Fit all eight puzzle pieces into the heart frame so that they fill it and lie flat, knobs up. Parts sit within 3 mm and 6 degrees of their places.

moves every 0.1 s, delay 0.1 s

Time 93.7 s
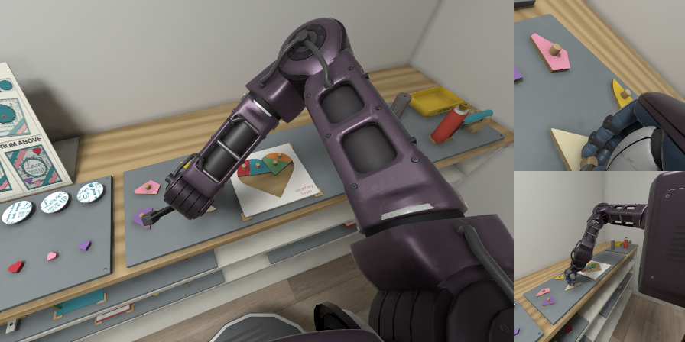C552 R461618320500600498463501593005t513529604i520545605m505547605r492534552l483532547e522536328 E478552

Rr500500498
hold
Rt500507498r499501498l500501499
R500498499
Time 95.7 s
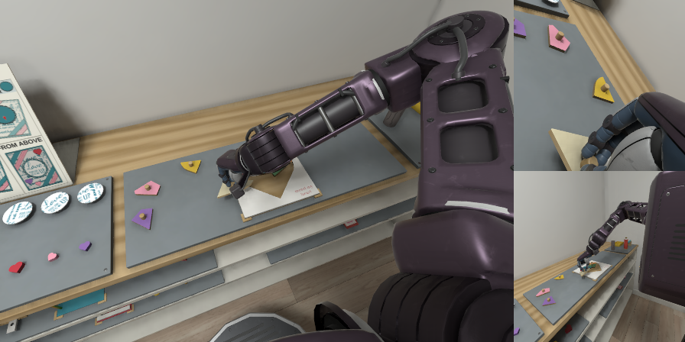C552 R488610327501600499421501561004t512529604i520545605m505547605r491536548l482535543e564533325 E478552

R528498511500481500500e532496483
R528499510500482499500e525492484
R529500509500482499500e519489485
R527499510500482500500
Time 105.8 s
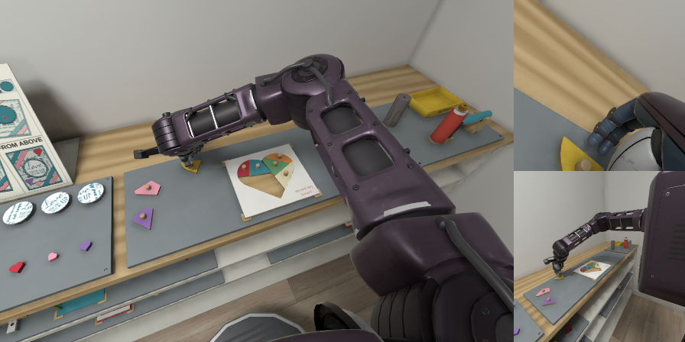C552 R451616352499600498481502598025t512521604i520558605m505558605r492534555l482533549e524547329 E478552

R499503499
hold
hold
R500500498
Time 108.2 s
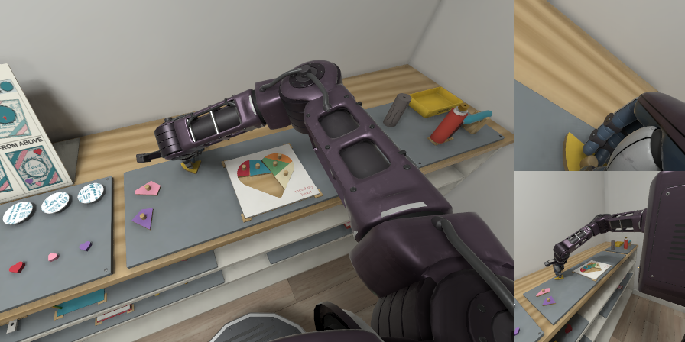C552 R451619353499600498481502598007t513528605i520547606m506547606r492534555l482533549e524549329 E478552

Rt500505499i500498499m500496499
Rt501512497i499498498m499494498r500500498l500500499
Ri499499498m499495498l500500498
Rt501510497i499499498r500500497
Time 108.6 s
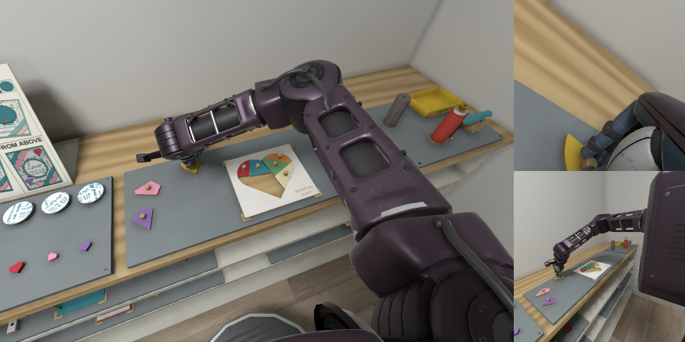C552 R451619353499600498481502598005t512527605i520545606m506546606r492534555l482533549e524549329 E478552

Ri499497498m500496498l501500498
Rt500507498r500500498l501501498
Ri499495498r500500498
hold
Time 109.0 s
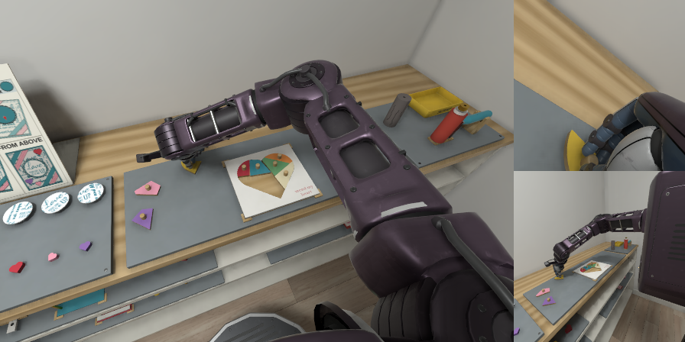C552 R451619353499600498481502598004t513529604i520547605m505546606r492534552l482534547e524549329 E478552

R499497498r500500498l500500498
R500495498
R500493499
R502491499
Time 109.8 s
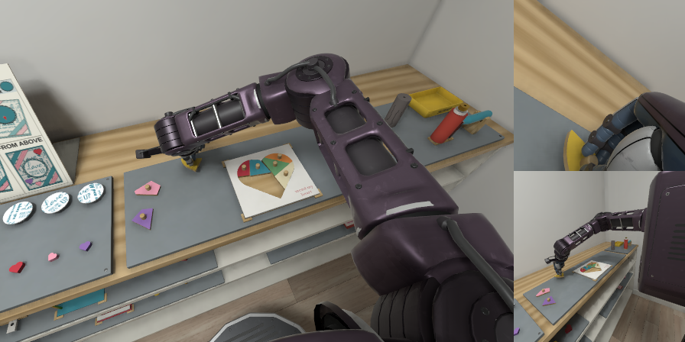C552 R453615352499600498481502598004t513529604i520546605m505546606r492534549l482534544e526547329 E478552

R528489489500498500500
R531491488e527481500
R533492488500498499500t499509497i499495498m500495498r500501499l500501499
R534495487t499510497e530485498
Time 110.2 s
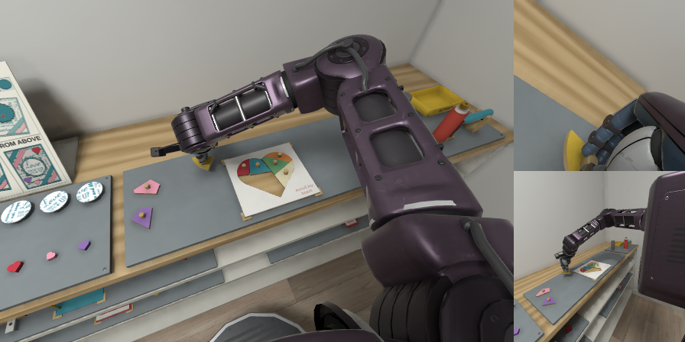C552 R464610348499600498479502598004t513529604i520546606m505546606r492534549l482534544e537540330 E478552

R534498487t499511497i498494498m500494498
R534498487499499500500r500501499
R534499486499498500500t500509497i499496498m500495497
R533500487500498500500t500508497i499496498m499495497
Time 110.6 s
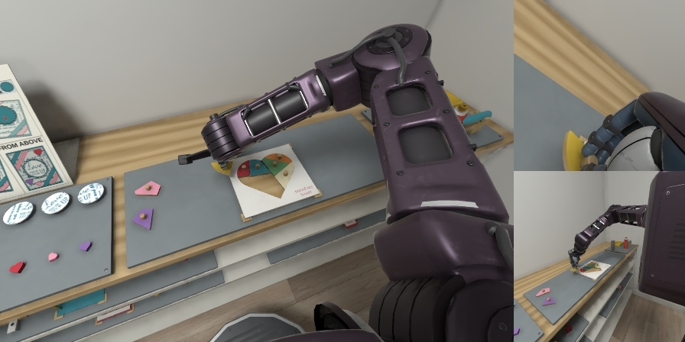C552 R478610344499600498477502597004t512529605i520546606m506546606r492535548l482535543e549538329 E478552

R532502488500498499500t500507498m499496498
R526504491
R521505493500499500500
R514507495r500500501
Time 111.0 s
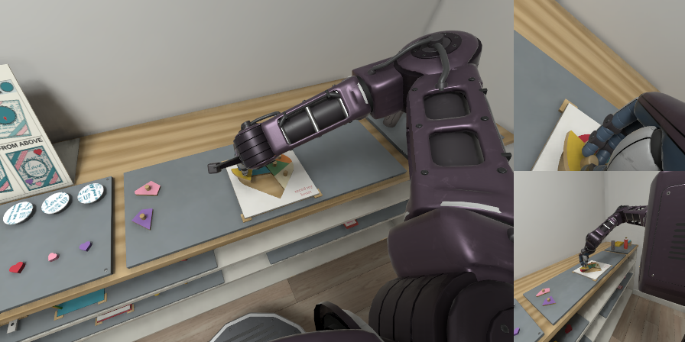C552 R490610339499600498475502597004t512529604i520546605m505546606r492536547l482535543e562539326 E478552

R509508497
R504508498
R501507499
R499505499
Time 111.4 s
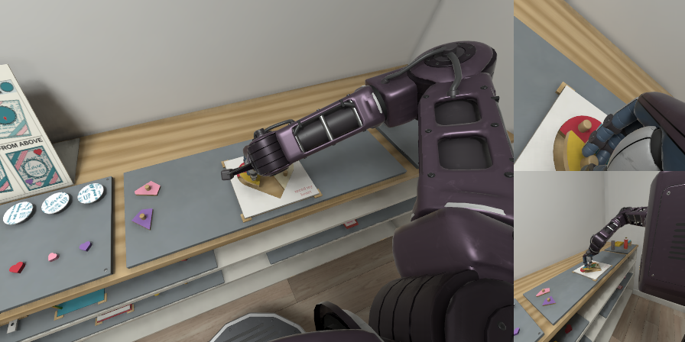C552 R495613338499600498474502597004t512529605i520546605m505546606r492536548l482535543e567541325 E478552

R498504499
R499503499
R499502500
R499501500
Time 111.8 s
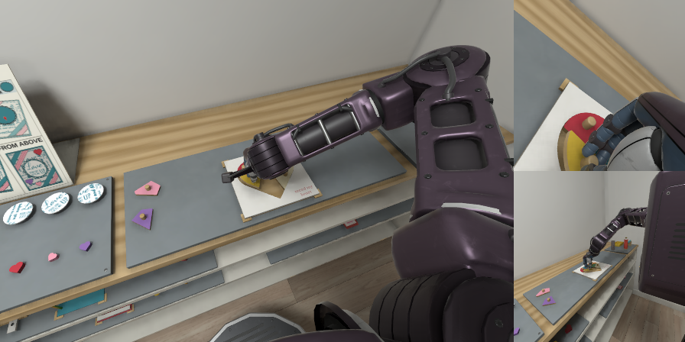C552 R495615338499600498474502597004t512529605i520546605m505546606r492536548l482535543e566542325 E478552

hold
hold
hold
R500500499500500498500
R500500500501501497500
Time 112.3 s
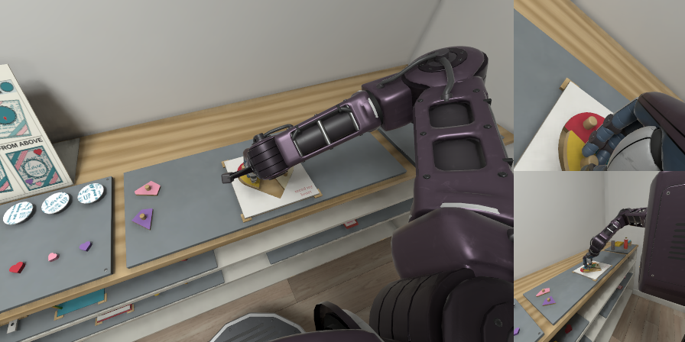C552 R494616338499600498474502597004t512529605i520546605m505546606r492536548l482535543e566542325 E478552

R499500500501501496500
R498501499502501495500
R499501499501501495500
R499501499501501496500
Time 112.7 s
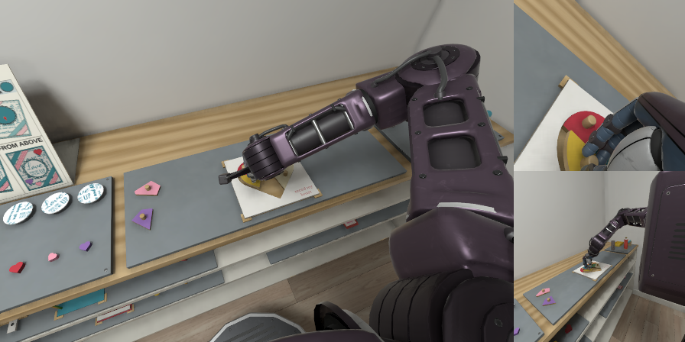C552 R494616339505600500475501597004t512529605i520546605m505546606r492536548l482535543e562542327 E478552

R499501500
R499502499
R499503499
hold
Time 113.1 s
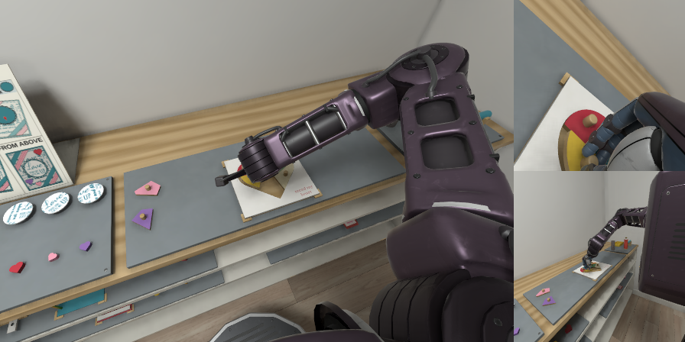C552 R494617339508600500476502597004t512529605i520546605m505546606r492536548l482535543e561543327 E478552

R499502499
hold
R500501499
hold
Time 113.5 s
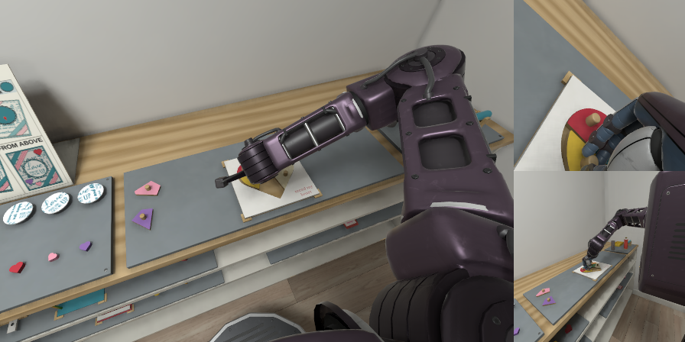C552 R494618339508600500476502597004t512529605i520546605m505546606r492536548l482535543e561543327 E478552

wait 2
R499500500500501500500
R498500500500502500500
R497500500500502500500
R496500500500502500500
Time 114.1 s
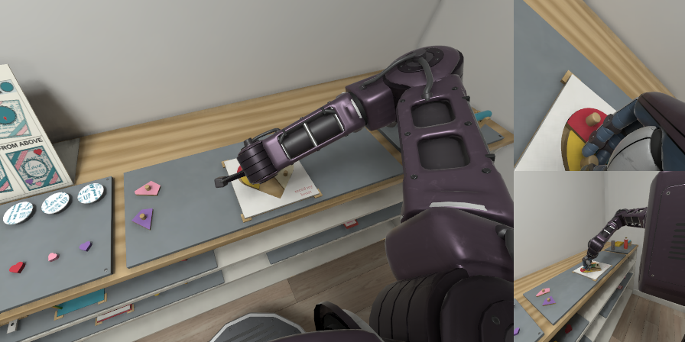C552 R494619339508600500478502597004t512529605i520546605m505546606r492536548l482535543e560543327 E478552

R496499500500502500500
R496499500500502500500
R497500500501502500500
Rt501508497l500500501
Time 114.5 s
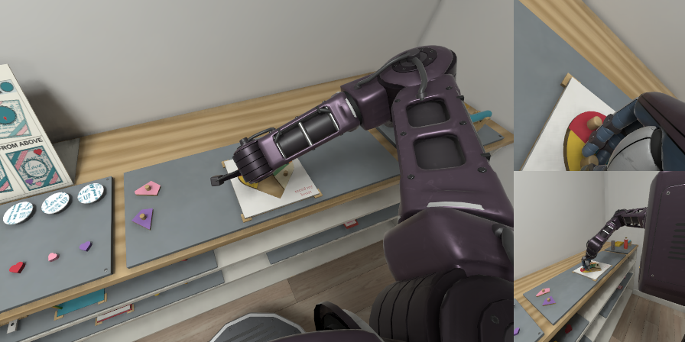C552 R493619340507600500481502598004t512529605i520546605m505546606r492536548l482535543e558544328 E478552

R498500500500501500500
R498500500500501500500
R498500500500501500500
hold
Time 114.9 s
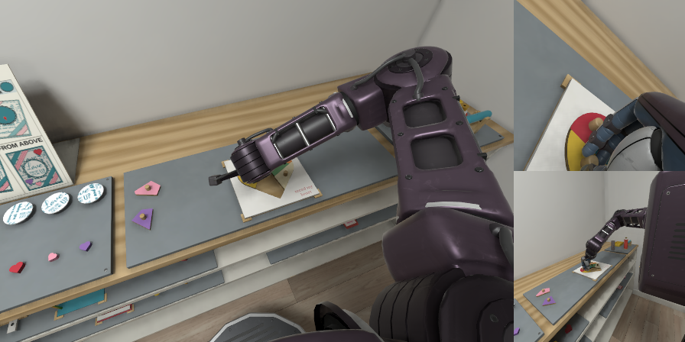C552 R492619340507600500482501598004t512529604i520546605m505546606r492536548l482535544e558544328 E478552

R499500499500501500500
hold
hold
R499499499500499500500
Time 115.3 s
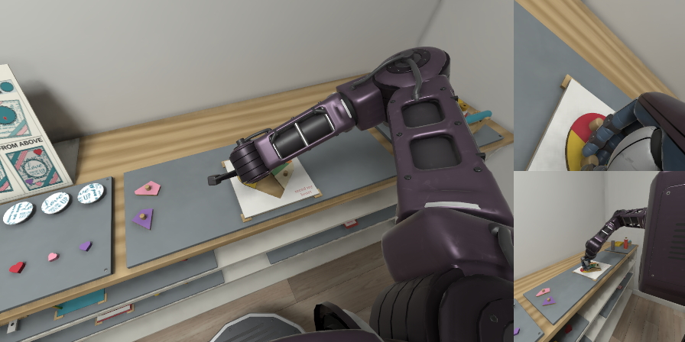C552 R492619340507600500483501599004t512529604i520546605m505546606r492536548l482535544e557544328 E478552

hold
R499499499500499500500
R499499499500499500500
hold
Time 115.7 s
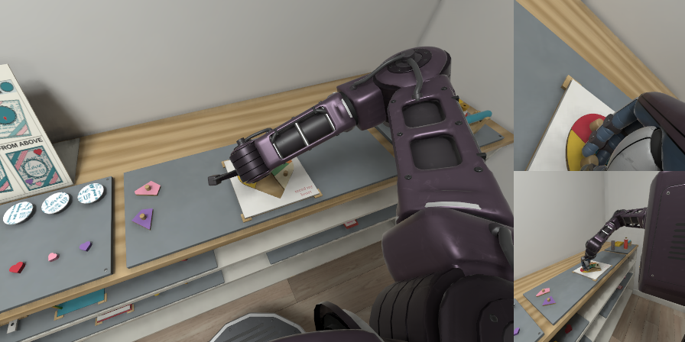C552 R492619340507600500482502598004t512529604i520546605m505546606r492536548l482535544e557544328 E478552

hold
Rt500506498i499497499
Rt500502500i500499500m500499500
Rt500499500i500501500m500501500
Rt500497500i500503500m500503500
Rt500495500i500505500m500505500
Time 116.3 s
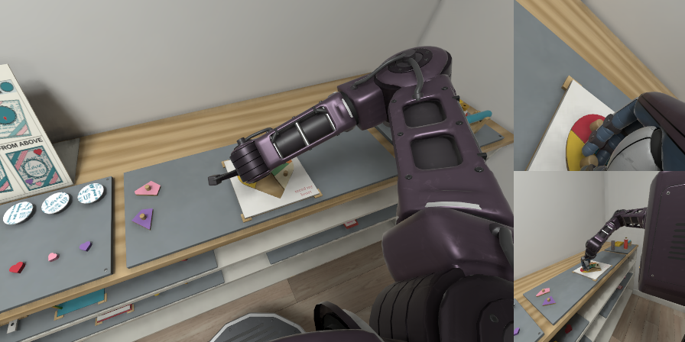C552 R492619340507600500481502598007t512528604i520547605m505547606r492536548l482535544e557544328 E478552

Rt500493500i500508500m500510499r500500501l500500501
Rt500496500m500508499r500498505l501498503
Rt500499500i500504500m500504499l500499503
Rr500500503
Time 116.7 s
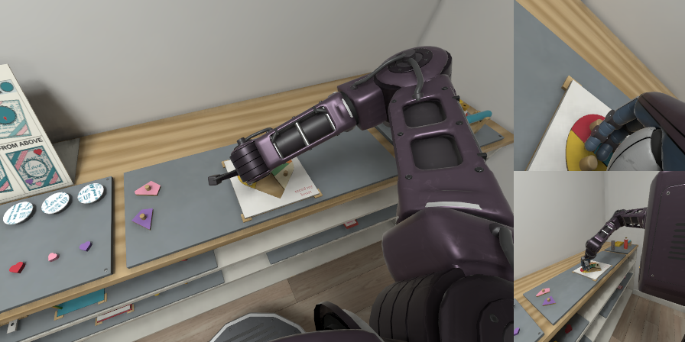C552 R492619340507600500481502598021t512522604i520555605m505556605r492535551l482534546e557544328 E478552

R500499499r500500502l500500501
R499498499r500499502l500499503
Rr500499502
R499499499
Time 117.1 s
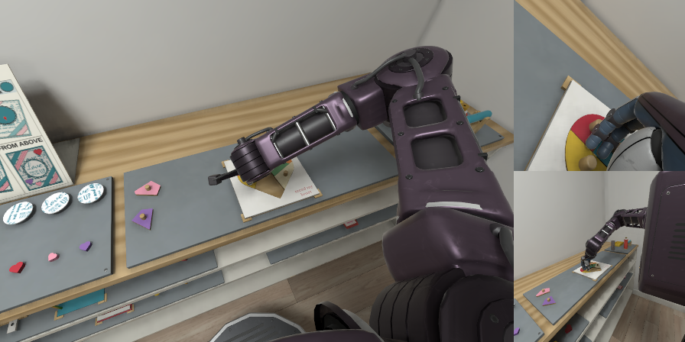C552 R492618340507600500481502598020t512523604i520555605m505555605r492534554l482533549e558544328 E478552

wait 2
R500498499t500498500i500503500m500503500
R500495499
R500491499i500502500
R499489499
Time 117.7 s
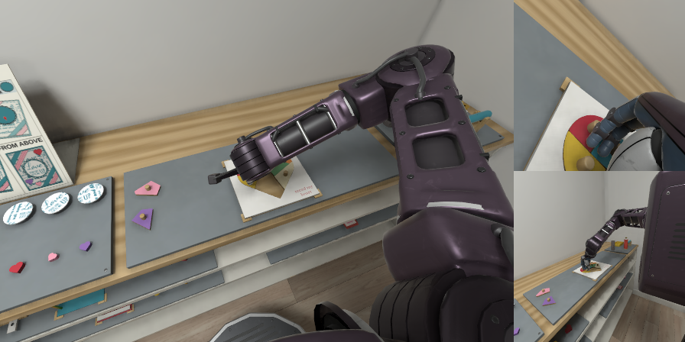C552 R492617340507600500481502598024t512521604i520558605m505558605r492534555l482533550e558543328 E478552

R498488498500498500500
R496488497500495500500
R492489496500491500500e500489499
R489491495500488500500
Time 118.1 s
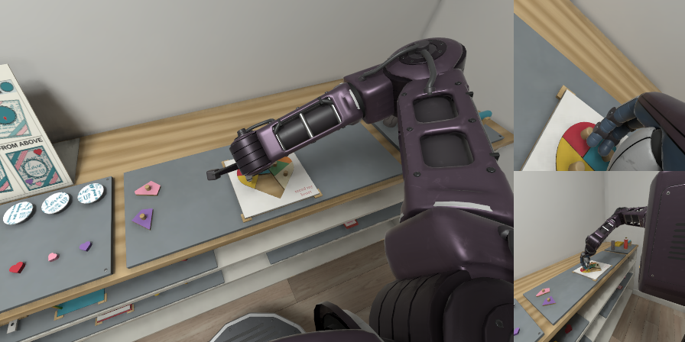C552 R491612339507600500475502597025t512521604i520558605m505558605r492534555l482533550e559540327 E478552

R485493493500484500500
R483494491500482500500
R482494491500480501500
R482495491500479501500
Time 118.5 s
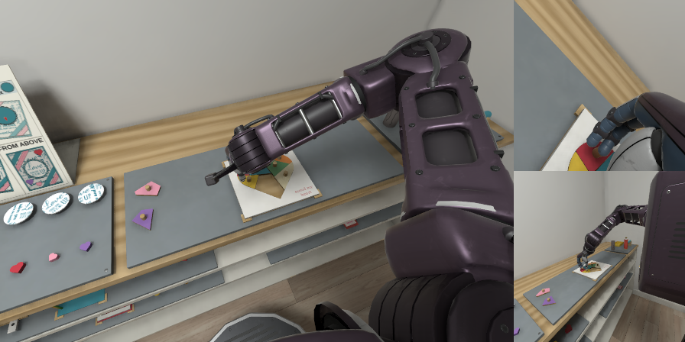C552 R486610336507600502456502590025t512521604i520558605m505558605r492534555l482533550e558538327 E478552

R481496491499479501500
R481496491499479501500e496494499
R480497491499479501500
R481497491500479500500
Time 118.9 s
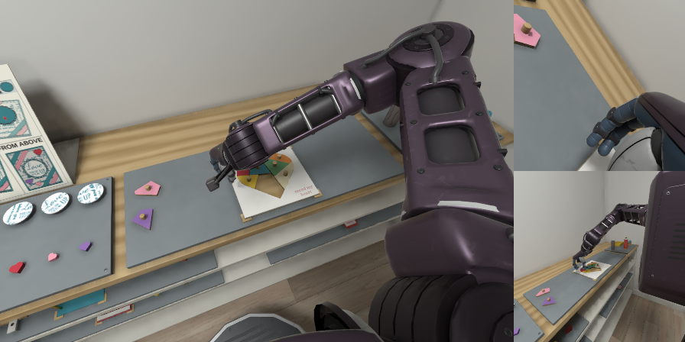C552 R480608332505600502432502574025t512521604i520558605m505558605r492534555l482533550e558536327 E478552

R482497491500479500500
R482498491499479501500
R482499491499479501500
R481500492499479501500e487490501
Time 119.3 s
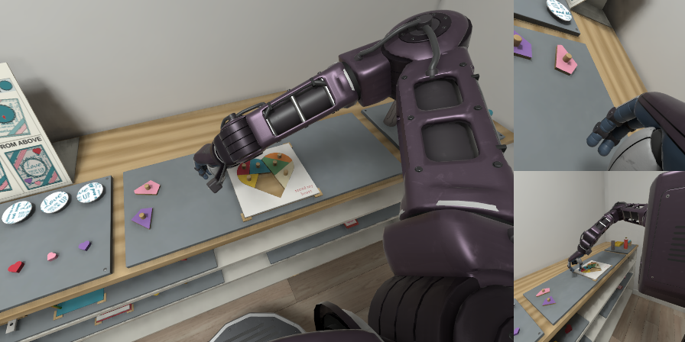C552 R475607328504600503414502551025t512521604i520558605m505558605r492534555l482533550e555533327 E478552

R480500492499479500500
R480500492499479500500e485496502
R481500491500480500500
R482500491499479501500e488503502
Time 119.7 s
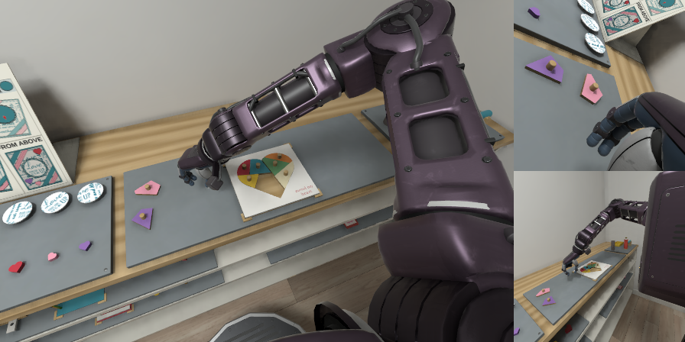C552 R469607325503600503403502524025t512521604i520558605m505558605r492534555l482533550e549530328 E478552

R482500491499479500500e488504502
R481500491499479500500e489510503
R481500491500479500500e488513503
R481500490500478501500
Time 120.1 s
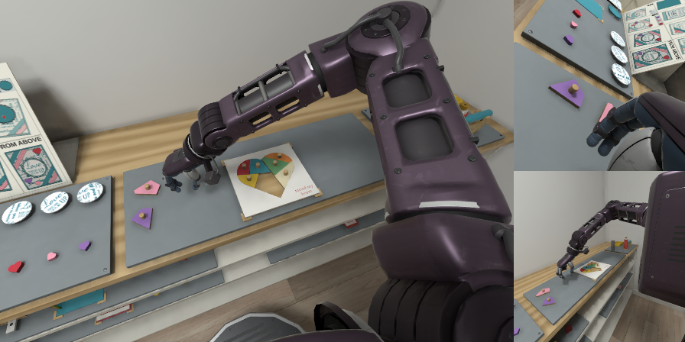C552 R463607322502600502400502496025t512521604i520558605m505558605r492534555l482533550e544532329 E478552

R482502490499478500500
R481502491499479500500
R481503491499479500500
R480503491500478500500
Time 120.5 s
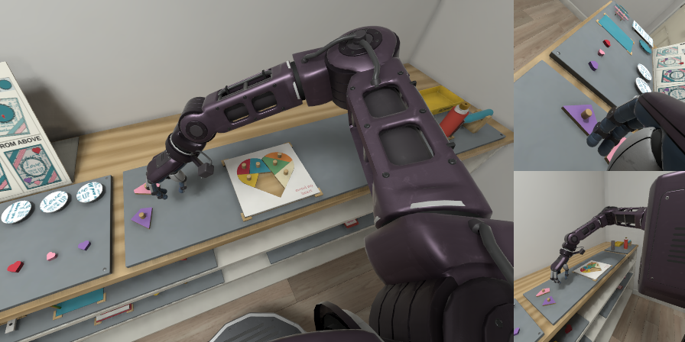C552 R458607319502600502405502468025t512521604i520558605m505558605r492534555l482533550e538539330 E478552

R481503491500478500500
R481503491500479500500
R481503491500479500500
R480503491500479499500e469512494
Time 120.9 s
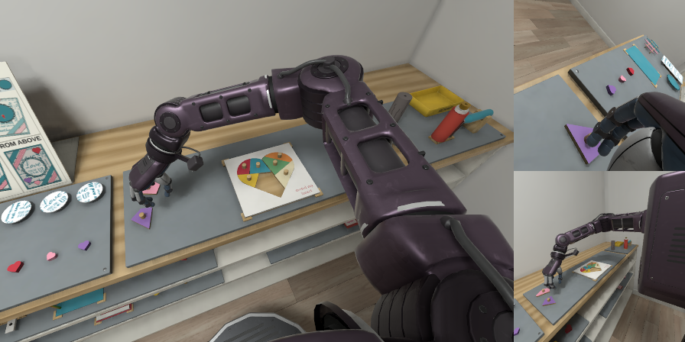C552 R451608318501600501419502441025t512521604i520558605m505558605r492534555l482533550e530548330 E478552

R481504492500480499500
R482505492500481499500
R484507493500483500500
R486505494500485500500
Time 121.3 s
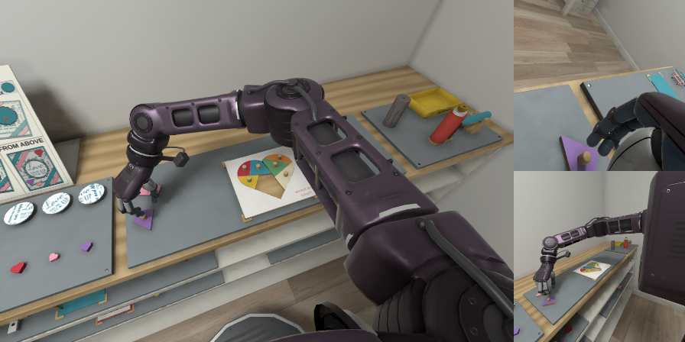C552 R445612316502600501438502421025t512521604i520558605m505558605r492534555l482533550e517555327 E478552

R490507495500489500500
R494508495500493500500
R497509497
R499509498
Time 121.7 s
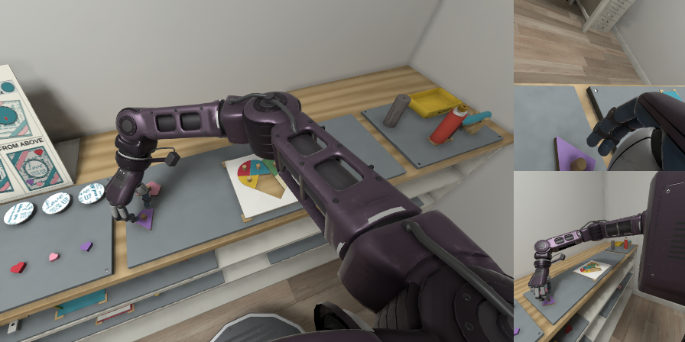C552 R442616315502600501450501413025t512521604i520558605m505558605r492534555l482533550e509559323 E478552

R500508499
R500507499
R500504499
R500502499
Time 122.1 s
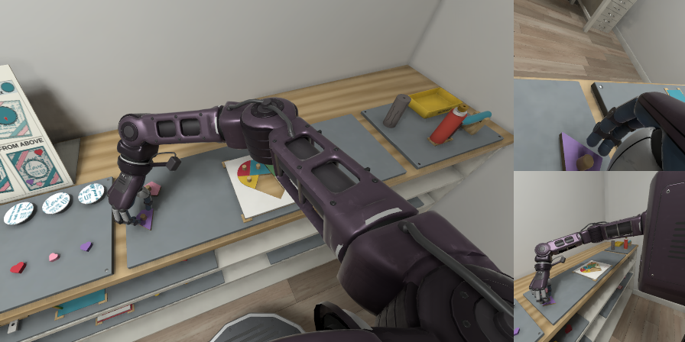C552 R441618315502600501450502414025t512521604i520558605m505558605r492534555l482533550e508561323 E478552

R500501499
hold
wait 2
R500500498
R500501498
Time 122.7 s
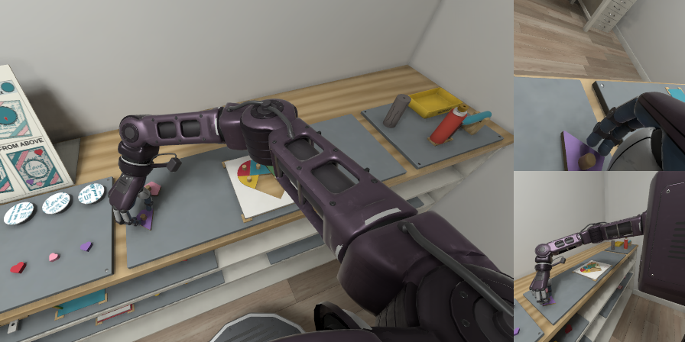C552 R441619315502600501450502414025t512521604i520558605m505558605r492534555l482533550e508561323 E478552

hold
R500501499
R500501498
hold
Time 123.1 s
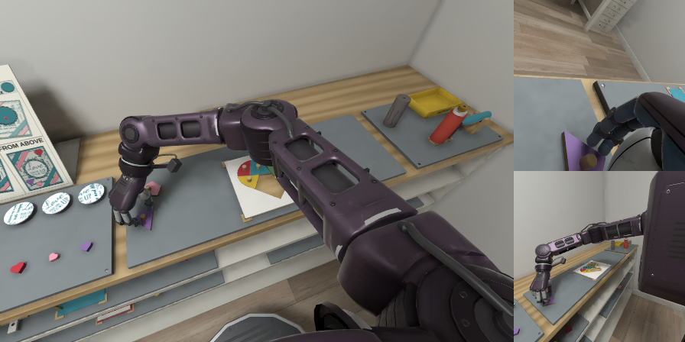C552 R442619315502600501450502414025t512521604i520558605m505558605r492534555l482533550e508561323 E478552

hold
hold
Rt500505500i500495500m500496500
hold
Rt500505500i500495500m500496500
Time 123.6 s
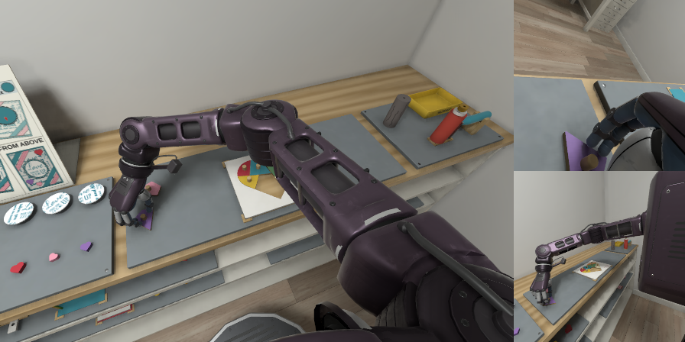C552 R442620315502600501450502414021t512523604i520556605m505557605r492534555l482533550e508561323 E478552

Rt500504500i500495500m500495500
Rt500504500i500495500
Rt500504500i500495500m500495500
Rt500504500i500494500m500495500
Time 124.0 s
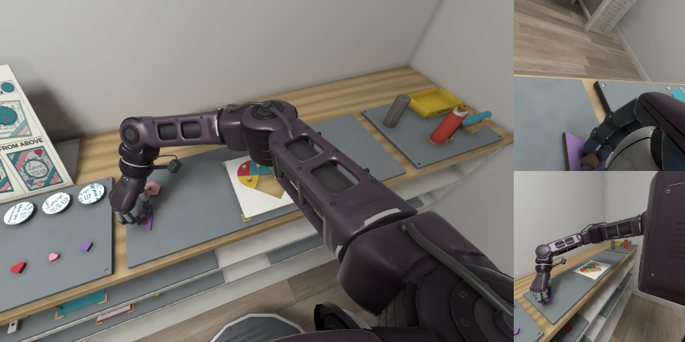C552 R442620315502600501450502414010t512528604i520550606m505551605r492534555l482533550e508561323 E478552

Rt500504500i500494500m500495500
R500500499t501500500i500499500m500497500
Rt501505499i499497499m500499499
Rt501510497i498496498m500497498r500500498l501500498
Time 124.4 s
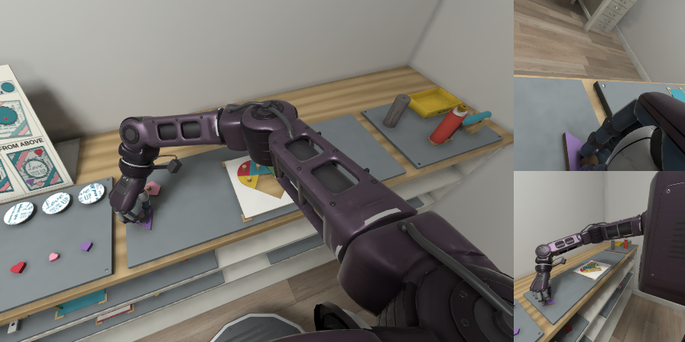C552 R442620315502600501450502414006t512529605i521547606m505548606r492534555l482533550e508561323 E478552

Rt501512496i498495498
Rt501512496i499493498m500494498r500500497
Rl501500498
Ri499493497r500500498
Rm500494497r500500498l500500498
